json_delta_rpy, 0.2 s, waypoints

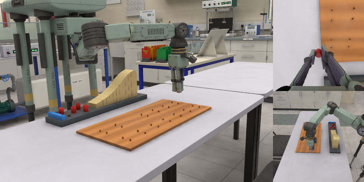R 690 123 821, 1 0 -100, -8 -100 0, 18. Base. Camera 1323 -925 1081, -63 75 -22, 77 64 -4

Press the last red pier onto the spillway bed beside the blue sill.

{"arm": {"position": {"x": -21.8, "y": -51.8, "z": 26.7}, "rotation": {"roll": -0.1, "pitch": 0.6, "yaw": -8.5}, "grip": 0.06}}
